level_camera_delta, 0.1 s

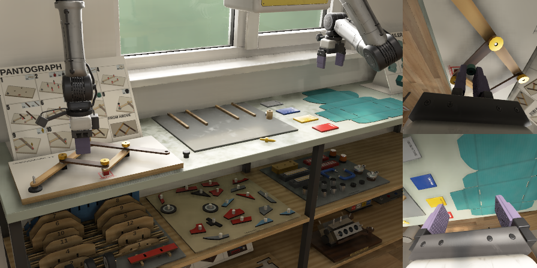R 549 411 1808, 0 100 0, 87 0 50, 94. L -319 504 1114, 0 100 0, -29 0 96, 17. Base. Camera 600, 1 38 93, 100 -2 0

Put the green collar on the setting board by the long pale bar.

R500500500 L483499482500501500483 B500500500
